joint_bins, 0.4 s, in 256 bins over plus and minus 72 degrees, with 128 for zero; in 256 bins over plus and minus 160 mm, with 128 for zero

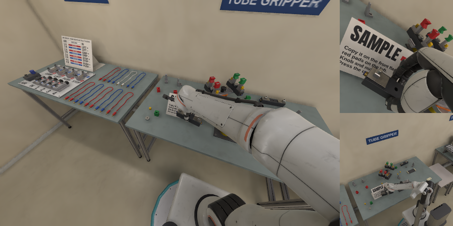R joints -42 -9 128 -56 52 65, 468 241 101, 0 1 -100, 98 -18 0, 34, tips 22 38 176, 33 93 178, 9 93 178, -14 60 80, -31 60 72. Torso joints 400. Base. Camera 13 186 643, 61 24 -76, 38 -93 0

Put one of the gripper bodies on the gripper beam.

142 125 115 125 156 124 37 128 128 128 128 128 128 128 128 128 128 128 128 128 128 128 128 128 128 128
